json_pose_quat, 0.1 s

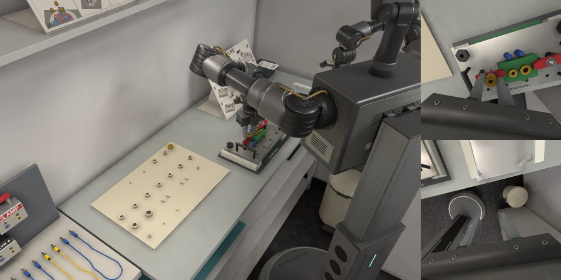R 428 -252 200, 0 0 -100, 50 -87 0, 44. L 444 178 115, 0 0 -100, 2 -100 0, 27. Base. Camera -552 832 1043, 70 -33 -63, -43 -90 0
{"right": {"position": [0.428, -0.252, 0.200], "rotation": [0.001, 0.966, 0.258, -0.001], "gripper": 0.044}, "left": {"position": [0.444, 0.178, 0.115], "rotation": [0.002, 1.000, 0.009, 0.001], "gripper": 0.027}, "base": [0.000, 0.000, 0.000]}

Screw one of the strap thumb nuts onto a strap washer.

{"right": {"position": [0.427, -0.252, 0.200]}, "left": {"position": [0.443, 0.179, 0.115], "rotation": [0.002, 0.970, -0.242, 0.000], "gripper": 0.000}}
